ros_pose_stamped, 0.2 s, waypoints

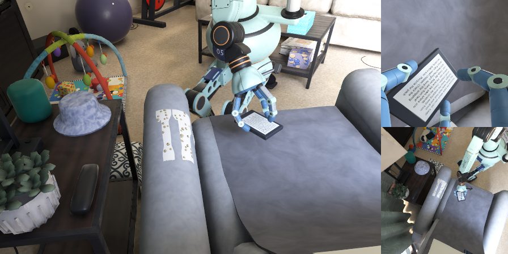R 464 318 566, 24 59 -77, 95 3 32, 73, tips 0 -54 146, 26 15 144, -42 26 147. Camera 1088 493 1025, -66 -44 -61, -54 84 -3
pose: {position: {x: 0.4636, y: 0.3182, z: 0.5662}, orientation: {x: -0.618, y: -0.708, z: -0.323, w: 0.110}}
gripper: {position: 0.0728}
thumb: {thumb_x: 0.0000, thumb_y: -0.0544, thumb_z: 0.1464}
index: {index_x: 0.0256, index_y: 0.0149, index_z: 0.1439}
middle: {middle_x: -0.0420, middle_y: 0.0257, middle_z: 0.1465}

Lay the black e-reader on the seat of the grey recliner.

pose: {position: {x: 0.4327, y: 0.3540, z: 0.5461}, orientation: {x: -0.604, y: -0.720, z: -0.321, w: 0.116}}
gripper: {position: 0.0577}
thumb: {thumb_x: 0.0000, thumb_y: -0.0417, thumb_z: 0.1456}
index: {index_x: 0.0253, index_y: 0.0148, index_z: 0.1438}
middle: {middle_x: -0.0302, middle_y: 0.0094, middle_z: 0.1435}
